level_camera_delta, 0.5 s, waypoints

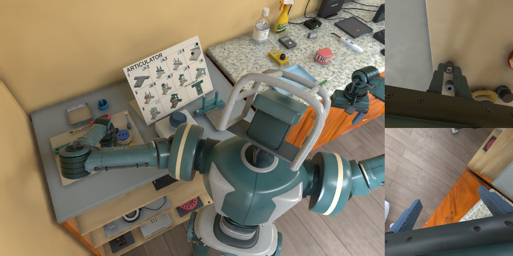R 556 831 673, 0 100 0, -97 0 25, 110. L -358 1081 658, -9 100 -2, -23 0 97, 19. Base. Camera 1119, 0 80 60, 100 -1 0

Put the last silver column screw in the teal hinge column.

R500500500 L500500500500500500481 B500500500
